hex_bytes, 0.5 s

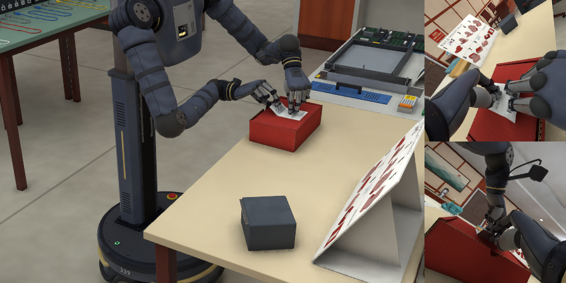R 220 731 1684, 75 50 -43, 44 -86 -24, 0, tips 14 41 124, 24 51 125, 5 52 124, -10 43 56, -22 42 51. L 271 738 1652, 2 99 -15, -18 15 97, 0, tips 15 -47 122, 23 -50 125, 6 -48 124, -10 -41 57, -22 -41 52. Base. Camera 1624, 1 46 89, 100 -1 0

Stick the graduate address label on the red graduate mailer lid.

800800800800800800F907FE6DF85E81F8B48347F289F83A800800800800800800800800800800800800FFF7FA82A81D8097EA8128017E98097F17E07F07FC7ED7ED800800800
